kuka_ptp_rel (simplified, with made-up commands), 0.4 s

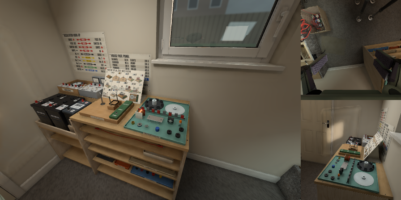R joints 116 110 -50 116 129 -113 16, 425 -245 222, 0 0 -100, 0 100 0, 120. Torso joints 565. Base. Head 28 29. Camera 236 41 501, 77 41 -48, 47 -88 0

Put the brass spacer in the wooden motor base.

PTP_REL {A1 -0.01, A2 -0.06, A3 -0.07, A4 -0.07, A5 -0.07, A6 -0.03, A7 -0.09}
GRIP(120.0)
SET_base({forward 17.3, left 38.4, turn_left 1.08})
